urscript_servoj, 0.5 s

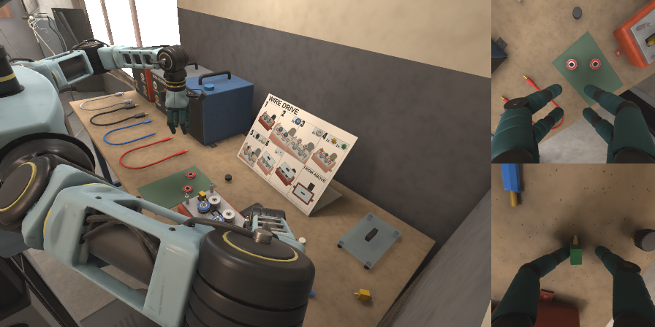R joints -53 109 18 119 -98 53 26, 358 -346 844, -1 0 -100, -95 -30 0, 33, tips 19 -11 132, 19 38 137, -19 66 131, -19 -66 131. L joints 91 45 -83 110 -87 97 -65, 438 150 1042, 0 0 -100, -64 -77 0, 28, tips 19 22 131, 19 -22 131, -19 -21 131, -19 22 131. Torso joints 726. Base. Camera 92 -562 1456, 55 60 -58, 76 -65 6
servoj([-0.9281, 1.9009, 0.3222, 2.0845, -1.7110, 0.9273, 0.4536]) # right
rq_move(179) # right
set_thumb([0.019, -0.011, 0.132]) # right
set_index([0.019, 0.038, 0.137]) # right
set_middle([-0.019, 0.066, 0.131]) # right
set_ring([-0.019, -0.066, 0.131]) # right
servoj([1.5898, 0.7917, -1.4419, 1.9250, -1.5149, 1.6991, -1.1286]) # left
rq_move(192) # left
set_thumb([0.019, 0.022, 0.131]) # left
set_index([0.019, -0.022, 0.131]) # left
set_middle([-0.019, -0.021, 0.131]) # left
set_ring([-0.019, 0.022, 0.131]) # left
set_torso([0.726])
set_base([0.000, 0.000, 0.0000])

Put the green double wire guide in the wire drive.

rq_move(255) # right
set_thumb([0.019, -0.001, 0.128]) # right
set_index([0.019, 0.020, 0.136]) # right
rq_move(191) # left
set_index([0.019, -0.023, 0.131]) # left
set_middle([-0.019, -0.021, 0.130]) # left
set_ring([-0.019, 0.021, 0.131]) # left
set_base([0.000, 0.000, 0.0001])
